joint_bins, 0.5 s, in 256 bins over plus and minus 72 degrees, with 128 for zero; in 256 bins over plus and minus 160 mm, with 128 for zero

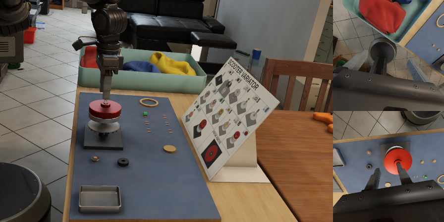R joints 19 124 -26 121 -70 25 126, 267 -591 189, 0 -1 -100, 24 97 -1, 46. L joints 150 -3 -113 102 -47 53 -156, 386 -28 324, 0 0 -100, 0 -100 0, 110. Torso joints 594. Base. Camera -190 -1580 623, 52 75 -40, 85 -52 13

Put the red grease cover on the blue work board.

118 120 136 135 130 118 147 98 128 128 128 128 128 128 128 255 128 128 128 128
